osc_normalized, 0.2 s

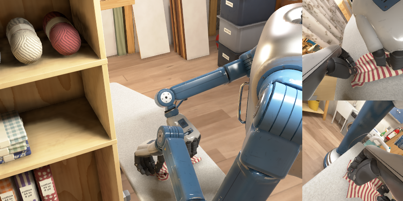R 438 -276 900, -4 2 -100, -86 50 4, 0, tips 22 49 175, 30 68 177, 6 66 176, -18 70 173, -39 73 155. L 545 -134 902, -4 1 -100, -90 43 4, 0, tips 24 -64 176, 30 -89 176, 5 -72 179, -18 -77 173, -39 -80 155. Camera 84 985 2028, 32 -78 -54, -93 -36 -5

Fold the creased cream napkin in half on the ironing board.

[0.001, 0.000, 0.021, 0.000, 0.000, 0.000, 1.00, -0.001, 0.006, -0.002, -0.001, -0.007, -0.003, 0.000, 0.000, 0.000, 0.000, 0.000, 0.000, 0.000, 0.000, 0.000, 0.000, 0.000, 0.015, 0.000, 0.000, 0.000, 1.00, 0.000, 0.000, 0.000, 0.000, 0.000, 0.000, 0.000, 0.000, 0.000, 0.000, 0.000, 0.000, 0.000, 0.000, 0.000]
